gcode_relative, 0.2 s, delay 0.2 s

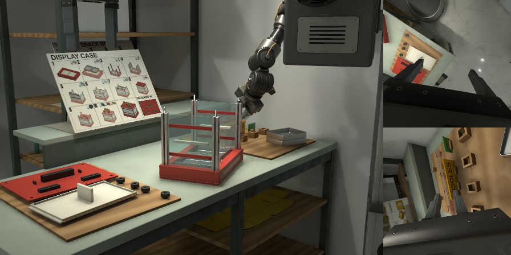R 432 -555 125, 52 -54 -67, -67 23 -70, 30. L 432 420 427, 0 0 -100, 0 100 0, 110. Base. Camera -50 1121 454, 37 -90 -22, -92 -38 0

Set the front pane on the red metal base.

T1 G91 G1 X3.0 Y-4.3 Z-4.6
